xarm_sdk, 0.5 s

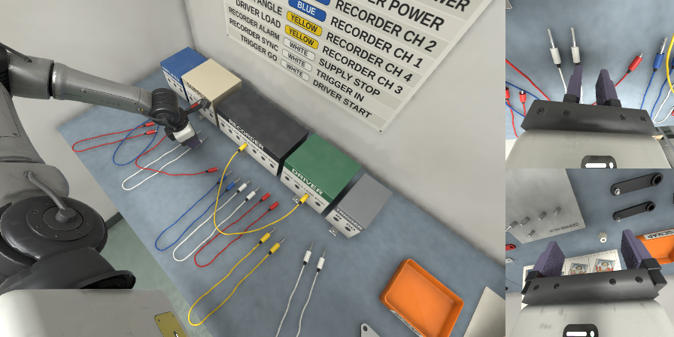R 356 -446 957, 0 0 -100, 0 100 0, 94. L 330 513 898, 20 -3 -98, -20 -98 -1, 25. Base. Head 50 62. Camera 201 49 1512, 30 36 -88, 77 -64 0
right.set_servo_cartesian([355.5, -445.8, 957.2, -179.9, 0.0, -179.9])
right.set_gripper_position(850)
left.set_servo_cartesian([329.6, 513.0, 897.8, -179.4, -12.0, -11.9])
left.set_gripper_position(226)
base.move(0.0, 0.0, 0.0)
head.move(49.9, 61.9)

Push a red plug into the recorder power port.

right.set_servo_cartesian([355.6, -445.8, 957.2, -180.0, 0.0, -179.9])
left.set_servo_cartesian([322.0, 432.6, 882.1, -179.5, -11.8, -22.1])
